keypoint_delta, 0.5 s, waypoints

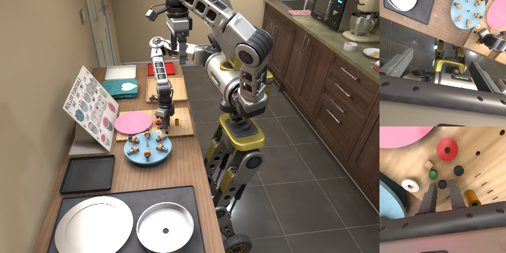R -121 883 1176, 1 100 0, 40 0 92, 24. L -39 373 895, 0 100 0, -27 0 96, 110. Base. Camera 921, 0 60 80, 100 0 0

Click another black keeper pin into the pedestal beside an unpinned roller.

R500507499 B500500500
